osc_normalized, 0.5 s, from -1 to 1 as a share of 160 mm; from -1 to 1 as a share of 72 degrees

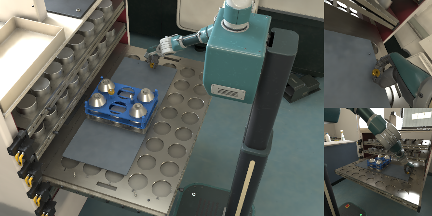R 464 -493 35, 4 -4 -100, 74 -66 6, 19, tips 15 31 124, 24 65 125, 6 64 125, -10 40 62, -21 40 56. Base. Camera -23 999 1394, 19 -66 -73, -96 -29 1

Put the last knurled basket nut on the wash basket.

[0.002, 0.023, 0.136, 0.001, 0.001, 0.017, 0.90, -0.006, -0.065, 0.031, 0.001, 0.022, 0.008, 0.003, 0.028, 0.013, 0.001, 0.002, -0.018, -0.006, 0.008, -0.026, 0.000, 0.000, 0.000]
